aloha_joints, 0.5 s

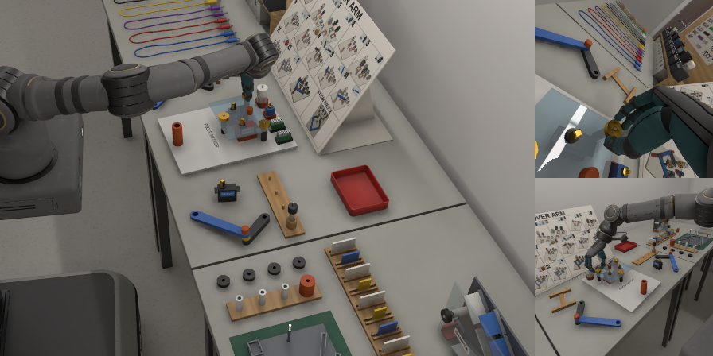R joints 25 74 71 65 -33 60 -64, 566 179 70, 0 0 -100, 5 100 0, 23, tips 15 19 104, 19 56 106, 3 53 105. Torso joints 493. Camera 353 -1159 1134, 14 69 -71, 99 -16 4
[0.441, 1.285, 1.232, 1.138, -0.584, 1.045, -1.119, 0.28, 0.015, 0.019, 0.104, 0.019, 0.056, 0.106, 0.003, 0.053, 0.105, 0.493]

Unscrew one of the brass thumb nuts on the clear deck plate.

[0.249, 0.711, 0.660, 1.659, -0.627, 0.313, 0.153, 0.45, 0.013, 0.016, 0.104, 0.018, 0.064, 0.105, 0.003, 0.065, 0.105, 0.492]
